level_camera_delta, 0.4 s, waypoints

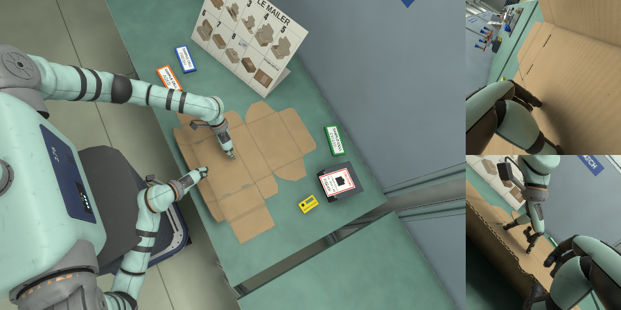R -2 909 232, 34 91 23, 75 -41 52, 17, tips 14 18 89, 14 60 91, 5 36 63. L 97 960 360, 20 98 10, -51 1 86, 56, tips 9 8 104, 9 -82 105, 5 -38 53. Base. Camera 971, 12 94 33, 99 -12 0

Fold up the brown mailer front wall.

R560500510483486521496t500504500i500500500m500500500 L499513502499500501486t503490503i503506502m500500500 B500500499
